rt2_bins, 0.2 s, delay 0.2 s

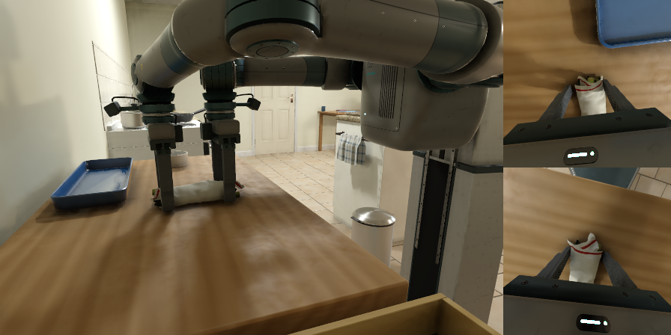R 536 74 15, 0 0 -100, -25 97 0, 82. L 663 110 15, -1 0 -100, 26 -97 0, 78. Base. Camera 539 742 235, -10 -96 -24, -99 11 -2

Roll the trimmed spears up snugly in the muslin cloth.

0 128 126 127 128 128 128 111 128 126 128 128 128 128 116 128 128 128
